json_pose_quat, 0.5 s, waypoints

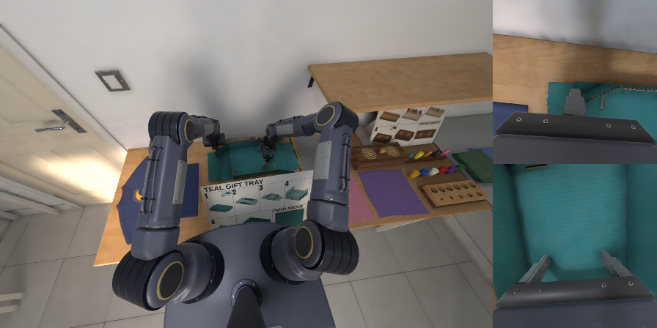R 557 -169 17, 0 21 -98, 100 2 0, 100. L 635 75 53, 21 0 -98, 2 -100 0, 0. Base. Head -8 58. Camera 41 -10 809, 52 -7 -85, -14 -99 0
{"right": {"position": [0.557, -0.169, 0.017], "rotation": [0.074, -0.698, -0.709, -0.073], "gripper": 0.100}, "left": {"position": [0.635, 0.075, 0.053], "rotation": [0.001, -0.994, -0.009, -0.104], "gripper": 0.000}, "base": [0.000, 0.000, 0.000], "head": [-0.138, 1.011]}

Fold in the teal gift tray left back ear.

{"right": {"position": [0.557, -0.169, 0.011], "rotation": [0.075, -0.698, -0.708, -0.075]}, "left": {"position": [0.594, 0.013, 0.055], "rotation": [0.000, -0.999, -0.010, -0.051]}, "head": [-0.140, 1.011]}
